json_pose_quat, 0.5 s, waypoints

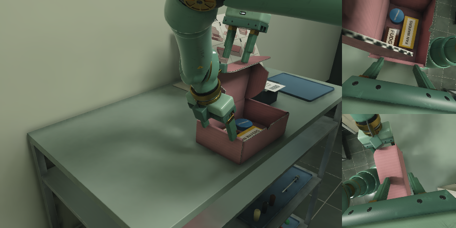R 494 61 1060, 0 31 -95, 100 -1 0, 50. L 444 180 902, 0 -43 -90, -100 2 0, 79. Base. Camera 42 743 1290, 64 -62 -45, -70 -72 1
{"right": {"position": [0.494, 0.061, 1.060], "rotation": [0.110, -0.703, -0.694, -0.112], "gripper": 0.050}, "left": {"position": [0.444, 0.180, 0.902], "rotation": [0.157, 0.683, -0.696, 0.157], "gripper": 0.079}, "base": [0.000, 0.000, 0.000]}

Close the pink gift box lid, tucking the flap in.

{"right": {"position": [0.461, 0.061, 1.034], "rotation": [0.079, -0.697, -0.699, -0.141], "gripper": 0.054}, "left": {"position": [0.444, 0.180, 0.894], "rotation": [0.154, 0.683, -0.697, 0.151], "gripper": 0.080}}
